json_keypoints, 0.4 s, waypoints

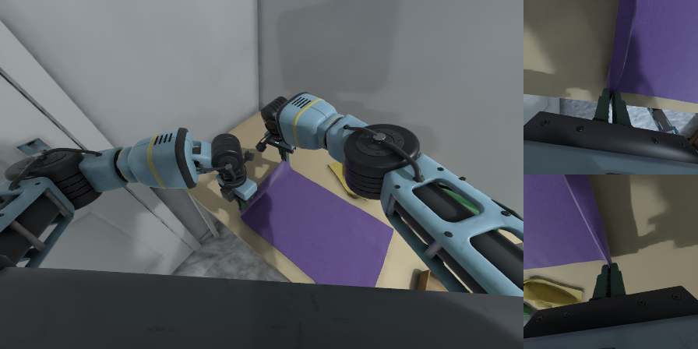R 650 -62 73, 10 -22 -97, 59 80 -13, 4. L 435 76 75, -8 -11 -99, -59 -80 13, 7. Base. Head 3 52. Camera 172 4 562, 62 3 -78, 5 -100 0
{"right": {"points": [639.1, -35.2, 189.8, 643.6, -71.4, 74.9, 657.4, -52.4, 71.9]}, "left": {"points": [444.2, 88.6, 193.6, 426.7, 65.1, 76.5, 442.7, 86.8, 72.9]}, "base": [0.0, 0.0, 0.000], "head": [0.051, 0.900]}

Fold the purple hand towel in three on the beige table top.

{"right": {"points": [642.3, -29.3, 183.2, 647.7, -65.2, 68.4, 659.4, -49.2, 65.7]}, "left": {"points": [447.0, 93.5, 187.0, 429.8, 70.4, 69.9, 444.0, 89.8, 66.5]}, "base": [-0.1, 0.1, 0.000]}
